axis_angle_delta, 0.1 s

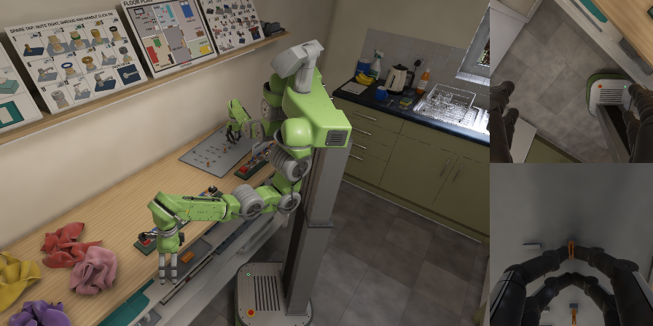R 253 -690 903, 0 0 -100, -83 55 0, 0, tips 18 -7 145, 18 8 145, -18 4 146, -18 -5 145. L 480 421 1147, 0 0 -100, 0 -100 0, 126, tips 18 74 147, 18 -74 147, -18 -74 147, -18 74 147. Base. Camera 311 1092 2068, -6 -80 -60, -100 4 5

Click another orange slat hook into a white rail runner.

right position: 0.0 0.0 0.2; thumb: 0.0 2.7 -1.7; index: 0.0 -3.8 -2.6; middle: 0.0 -3.8 -2.9; ring: 0.0 3.6 -2.8
left position: 0.0 0.0 0.0; rotation: -0.82 -0.56 -0.05 0.1
base: 0.0 0.0 0.0
